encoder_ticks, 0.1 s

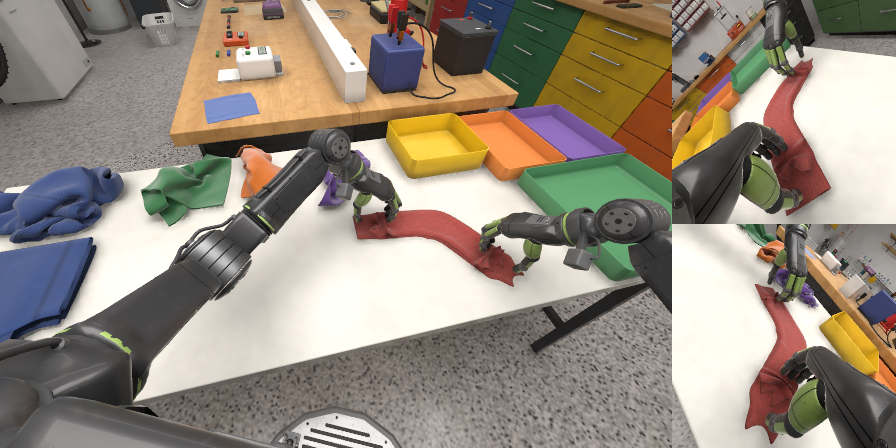R joints 41 52 -38 93 80 -66 -29, 512 -265 37, 0 0 -100, 62 78 0, 58, tips 15 10 124, 21 83 126, 4 83 125, -12 84 122, -28 85 109. L joints 53 8 -37 66 60 -79 -42, 572 16 36, 0 0 -100, -28 96 0, 58, tips 15 -10 124, 21 -83 126, 4 -83 125, -13 -84 122, -28 -86 110. Torso joints 382. Base. Head 11 49. Camera 100 14 547, 64 13 -76, 20 -98 0
2509,2640,1617,3102,2953,1292,1717,58,15,10,124,21,83,126,4,83,125,-12,84,122,-28,85,109,2652,2143,1633,2794,2729,1146,1568,58,15,-10,124,21,-83,126,4,-83,125,-13,-84,122,-28,-86,110,382,0,0,2048,2178,2606

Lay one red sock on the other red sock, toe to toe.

2522,2642,1620,3107,2957,1278,1725,58,15,10,124,21,83,125,4,83,125,-12,84,122,-28,85,109,2660,2144,1635,2803,2731,1134,1578,58,15,-10,124,21,-83,126,4,-83,125,-13,-84,122,-28,-86,110,382,0,0,2048,2178,2606
